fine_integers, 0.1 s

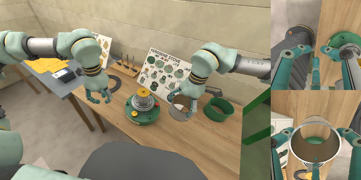R 451 -146 221, 0 0 -100, -69 72 0, 103, tips 0 -62 147, 51 29 147, -51 29 147. L 378 221 259, 0 0 -100, 98 22 0, 26, tips 0 21 146, 18 -10 147, -18 -10 147. Base. Camera 105 16 636, 68 14 -72, 20 -98 0
45133,-14621,22139,11707,-29129,6,10333,0,-6161,14683,5075,2925,14674,-5123,2886,14688,37828,22071,25891,-19659,-24468,56,2568,0,2066,14648,1812,-1017,14701,-1849,-1010,14671,0,0,0

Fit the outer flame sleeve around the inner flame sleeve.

47075,-9104,25594,11740,-29190,36,8835,0,-3807,14580,2099,1226,14270,-2097,1187,14271,37824,22093,25892,-19658,-24467,53,2575,0,2075,14647,1808,-1003,14705,-1843,-997,14675,5,-7,4
